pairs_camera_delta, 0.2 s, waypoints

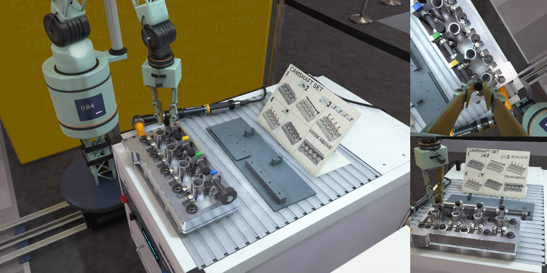R -148 -67 1354, 0 78 63, -98 -12 15, 32. Camera 995, 0 -78 -63

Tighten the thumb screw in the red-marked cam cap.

position x=+0 y=+0 z=+0 rotation rx=+0.0 ry=-16.3 rz=-13.2
